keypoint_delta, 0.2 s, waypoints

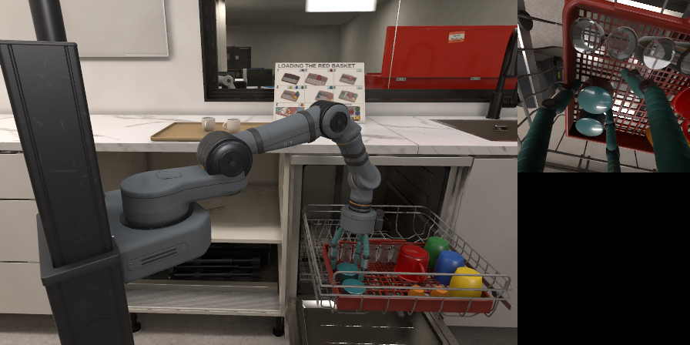R 290 610 829, -7 99 -9, 61 12 78, 89. Base. Camera 958, 0 33 94, 100 0 0

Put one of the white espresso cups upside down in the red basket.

R500497500 B500500500
